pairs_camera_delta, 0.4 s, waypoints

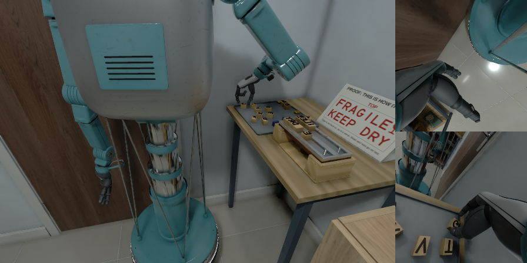R 236 -157 1050, 3 85 52, -98 -9 20, 21, tips 15 22 125, 15 72 126, 7 44 74. L -415 309 906, -2 92 -40, 23 -38 -90, 96, tips 15 12 123, 21 -106 124, 4 -106 125. Base. Camera 1268, -3 -85 -52

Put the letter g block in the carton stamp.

R: position x=+0 y=+17 z=+10 rotation rx=+0.1 ry=+0.0 rz=+0.0 grip=-1 thumb thumb_x=+0 thumb_y=+0 thumb_z=+0 index index_x=+0 index_y=+0 index_z=+0 middle middle_x=+0 middle_y=+0 middle_z=+0 | L: position x=+0 y=+0 z=+0 thumb thumb_x=+0 thumb_y=+0 thumb_z=+0
